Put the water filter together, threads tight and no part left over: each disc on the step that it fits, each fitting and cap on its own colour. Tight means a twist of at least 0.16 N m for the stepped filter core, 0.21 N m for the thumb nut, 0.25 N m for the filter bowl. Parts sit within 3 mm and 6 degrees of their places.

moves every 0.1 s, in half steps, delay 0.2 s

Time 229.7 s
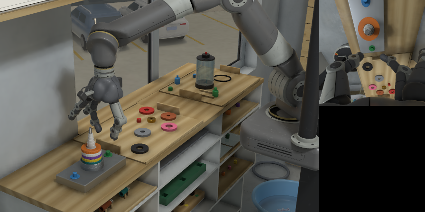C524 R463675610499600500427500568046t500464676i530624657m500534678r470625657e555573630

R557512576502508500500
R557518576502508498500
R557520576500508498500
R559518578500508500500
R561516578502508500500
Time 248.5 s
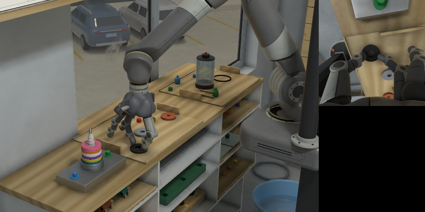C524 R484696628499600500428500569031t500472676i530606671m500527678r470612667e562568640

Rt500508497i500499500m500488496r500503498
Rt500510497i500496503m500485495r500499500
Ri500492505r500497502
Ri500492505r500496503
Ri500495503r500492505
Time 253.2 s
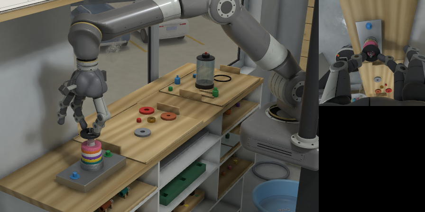C524 R450665591499600501424499566031t500473676i530594676m500527678r470594676e543584625

hold
hold
R500500500
R500502500
R502504500
R504506502
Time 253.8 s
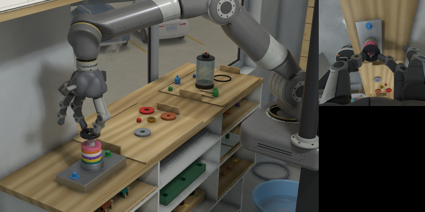C524 R450665591499600501424499566031t500473676i530594676m500527678r470594676e543584625

R504508502
R502508500
R500510500
R498510500
R500510500
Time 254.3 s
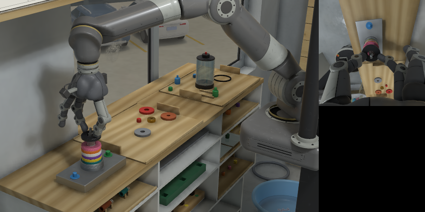C524 R451667591499600501424499565031t500473676i530594676m500527678r470594676e543584625

R500508500
R502508500
R500510502
R500510502
R500508500
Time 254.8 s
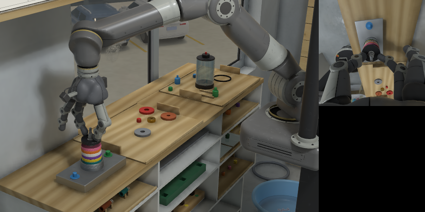C524 R451670591499600501424499566031t500473676i530594676m500527678r470594676e542585625

R500506500
R500506500
hold
hold
hold
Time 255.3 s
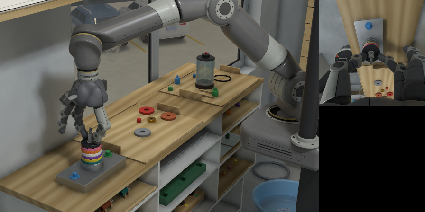C524 R450672591499600501424499566031t500473676i530594676m500527678r470594676e542585625

Rt500509497i500502499m500486495r500503499
Rt500503499i500513494m500494498r500514494
Rt500495500i500519490m500503500r500519490
Rt500492500i500523486m500507500r500521487
Rt500491500i500518487m500508500r500515489
R502500500t500494500i500513490r500513490
Rt500498500m500502500
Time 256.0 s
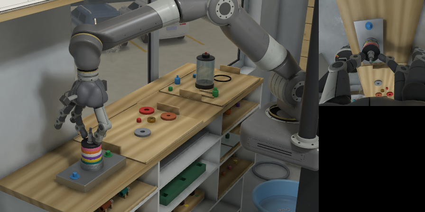C524 R450672591499600501424499566039t500468676i530615665m500530678r470615665e542585625

hold
R502498504
R505496511
R510494521500502500500
R517494530
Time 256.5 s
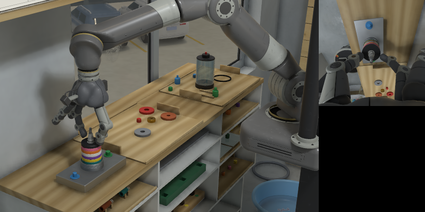C524 R451672592499600501424499566046t500464676i530625657m500534678r470624657e543584626

R527494541500504500500
R536492554500506500500
R542494570500508498500
R541500582498510498500
R538508588500512500500
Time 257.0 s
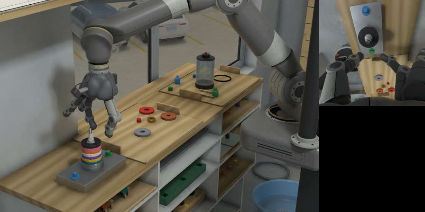C524 R458670603499600501427499568046t500464676i530625657m500534678r470624657e549578631

R536514589500516500500
R534518589500518500500
R529516593500518500500
R525514596500518498500
R525516594502518498500
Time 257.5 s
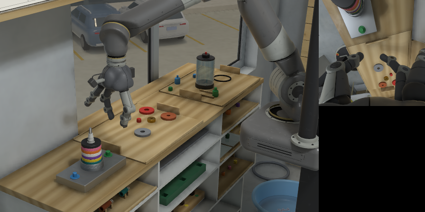C524 R468674628499600500438499578046t500464676i530625657m500534678r470624657e559570640

R527518594502518500500
R531516593500520500500
R531516593500520500500
R527518598502518500500
R525518598502518500500
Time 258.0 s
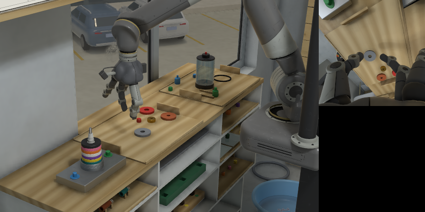C524 R475678655499600500453500588046t500464676i530625657m500534678r470624657e564567647

R523518598500518500500
R525518594500518500500
R527516594500518500500
R528514585500518500500
R525516580502516500500
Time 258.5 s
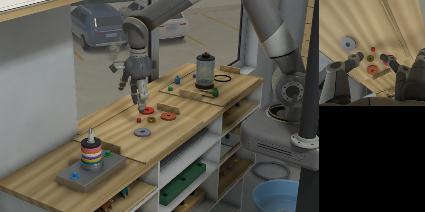C524 R482683682499600500469500595046t500464676i530625657m500534678r470624657e565567654

R520516570502514500500
R515510559500512500500
R511510547500508500500
R506514534502504500500
R502520520502504500500
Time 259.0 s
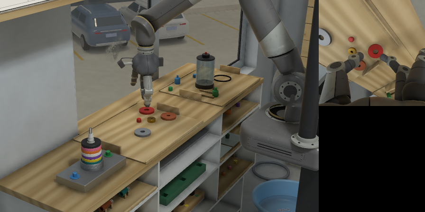C524 R488687703499600500483500599046t500464676i530625657m500534678r470624657e563569662

R501520508
R502518502
R500512500
R500508502
hold
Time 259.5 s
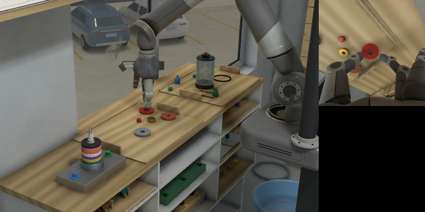C524 R488692706500600501485499599046t500464676i530625657m500534678r470624657e560570663

hold
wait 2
R498502500
R498504500
R498504500
R500506500
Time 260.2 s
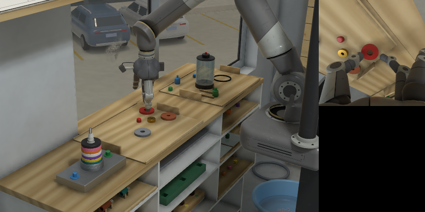C524 R488693706500600501485499599046t500464676i530625657m500534678r470624657e560571663

R500508500
R500508500
R500508500
R502508500
R502508500
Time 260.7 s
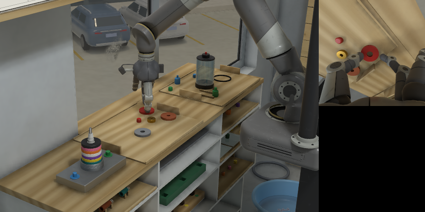C524 R488695706500600501485499599046t500464676i530625657m500534678r470624657e559571664

R500506500
R500500500
hold
hold
R500500500
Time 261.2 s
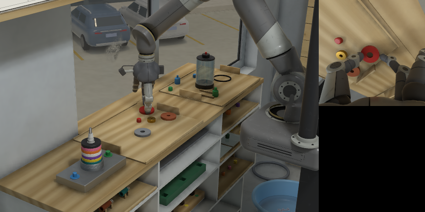C524 R488696706500600501485499599046t500464676i530625657m500534678r470624657e558572664

hold
hold
hold
hold
Rt500505500m500495500
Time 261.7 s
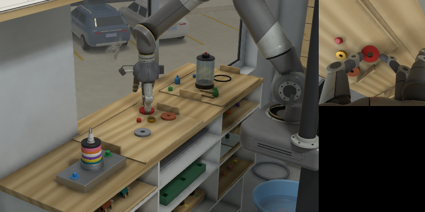C524 R488696706500600501485499599046t500464676i530625657m500534678r470624657e558572664

hold
hold
Rt500505500m500496500
Rt500505500m500496500
Rm500496500
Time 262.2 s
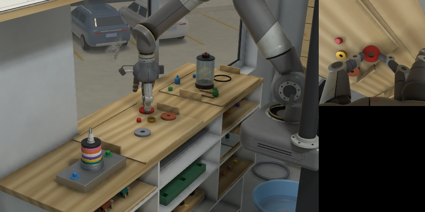C524 R488696706500600501485499599037t500469676i530625657m500529678r470624657e558572664

Rt500505500m500501500
Rt500499500m500499500
Rt500503499i500499501m500493498r500499501
Rt500506498i500495504m500487496r500495504
Rt500509497i500491508m500484495r500492507
Rr500492506
Ri500492506r500492506
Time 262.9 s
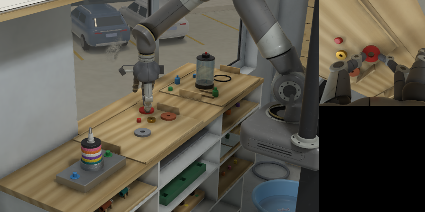C524 R488696706500600501485499599032t500472676i530622660m500528678r470622660e558572664

Ri500492506r500492506
Ri500492506r500492505
R500498500i500492505r500492505
R500490498i500495503r500492505
R499480494i500498501r500492505
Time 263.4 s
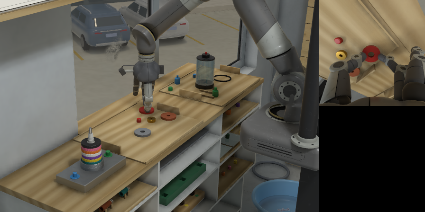C524 R488696706500600501485499599032t500472676i530610669m500528678r470609669e558572664

R498472482500496502500i500496502r500493504
R496470468500494502500
R492468447502490502500
R490470427502488504500i500496502r500498501
R488470413505486506500
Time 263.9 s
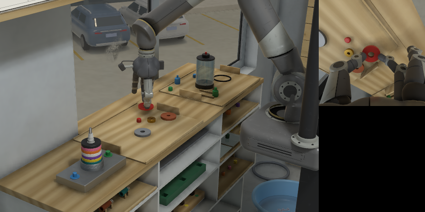C524 R487689701498600501482499598032t500472676i530603673m500528678r470599675e562569661

R489470403505484506500i500496502
R491470400504482504500
R491470402504482504500i500497501r500499500
R491468404502482504500
R491466400503482506500i500497501r500499500
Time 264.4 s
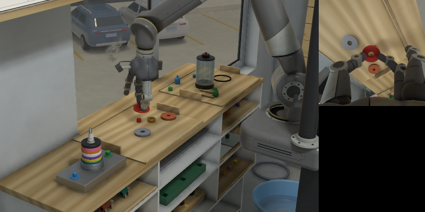C524 R484681675493600505467493594032t500472676i530599675m500528678r470598675e571564652

R489466403505484506500r500498501
R489468405504484504500
R487468405504484504500
R485468403504482504500
R485468405506482503500
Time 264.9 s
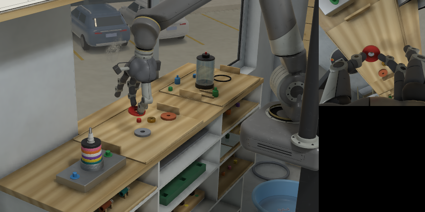C524 R482672648487599508452487587032t500472676i530595676m500528678r470596676e579561645

R486470407506484503500
R484472407504484504500
R480474408504484504500
R471480407504484504500
R463484407504484504500
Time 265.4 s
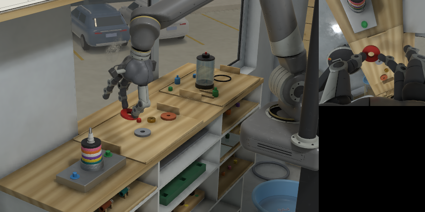C524 R478663621482598511440480577032t500472676i530595676m500528678r470595676e579561640

R460488412504486502500
R461490418504486500500
R462490428502488500500
R461492442502492502500
R456494465500494502500
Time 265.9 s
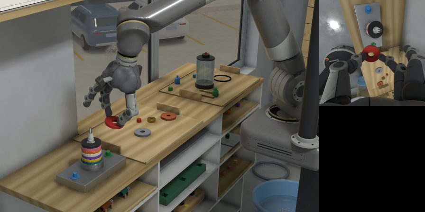C524 R467659596479597513430476567032t500472676i530595676m500528678r470595676e568566631

R452498483500496502500
R456500501
R462500504
R472500505498500500500
R481504506498500498500
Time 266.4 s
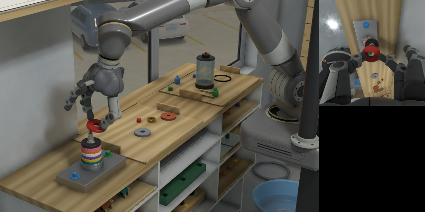C524 R456658589478597513427475564032t500472676i530595676m500528678r470595676e557573625

R488506503498500496500
R494506501495500494500
R498508500495500492500
R498508502493500493500
R498508500493500491500
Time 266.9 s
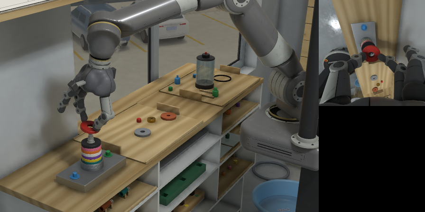C524 R452659590482598510426480565032t500472676i530595676m500528678r470595676e552577625

R496508502495500491500
R496508500495500492500
R498506500495500494500
R500504502498500496500
hold
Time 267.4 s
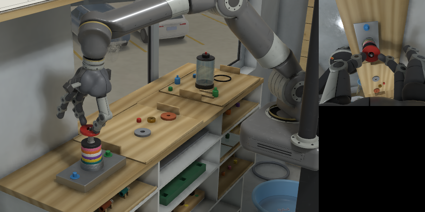C524 R451662590490599505425489566032t500472676i530595676m500528678r470595676e547580626

R498500500500500498500
hold
hold
hold
hold
